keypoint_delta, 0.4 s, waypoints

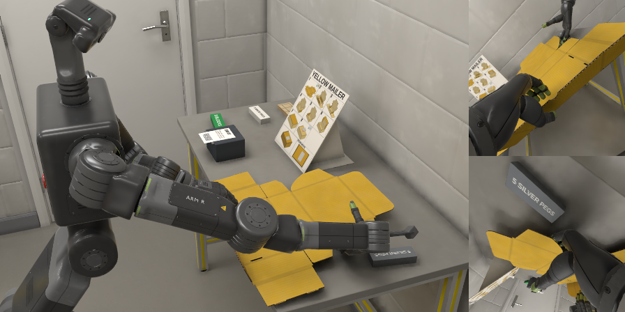R 288 919 1165, -13 3 99, 1 100 -3, 96, tips 15 -12 123, 21 107 124, 4 106 125, -13 107 121, -28 104 102. L -62 947 1238, 24 97 3, -96 24 -12, 37, tips 15 -20 124, 21 -73 126, 4 -72 125, -13 -72 122, -28 -74 110. Base. Camera 1802, -1 51 86, 100 3 0

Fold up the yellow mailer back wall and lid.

R500500500t500500500i500495501m500500501r500501501l500500500 L500500500504499501495501500t500499500i500500500m500500500r500499500l500499500 B500500500
